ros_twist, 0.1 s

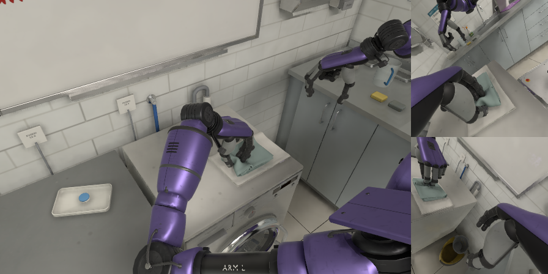R 638 -301 186, 0 0 -100, 91 42 0, 105, tips 26 16 218, 42 148 220, 11 147 220, -17 70 116, -37 68 104. L 653 198 46, 0 -7 -100, -2 100 -7, 32, tips 26 -53 218, 41 -111 219, 11 -112 219, -17 -70 114, -38 -68 103. Camera 60 766 898, 61 -43 -67, -57 -82 1

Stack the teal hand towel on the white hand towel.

right_twist: {linear: {x: 0.000, y: 0.000, z: 0.000}, angular: {x: 0.00, y: 0.00, z: 0.00}}
right_gripper: {position: 0.105}
right_thumb: {thumb_x: 0.000, thumb_y: 0.000, thumb_z: 0.000}
right_index: {index_x: 0.000, index_y: 0.000, index_z: 0.000}
right_middle: {middle_x: 0.000, middle_y: 0.000, middle_z: 0.000}
right_ring: {ring_x: 0.000, ring_y: 0.000, ring_z: 0.000}
right_little: {little_x: 0.000, little_y: 0.000, little_z: 0.000}
left_twist: {linear: {x: 0.004, y: 0.031, z: 0.007}, angular: {x: 0.09, y: -0.01, z: 0.01}}
left_gripper: {position: 0.049}
left_thumb: {thumb_x: 0.002, thumb_y: 0.078, thumb_z: -0.001}
left_index: {index_x: 0.001, index_y: -0.095, index_z: 0.002}
left_middle: {middle_x: 0.005, middle_y: -0.097, middle_z: -0.008}
left_ring: {ring_x: 0.000, ring_y: 0.000, ring_z: 0.000}
left_little: {little_x: 0.000, little_y: 0.000, little_z: 0.000}
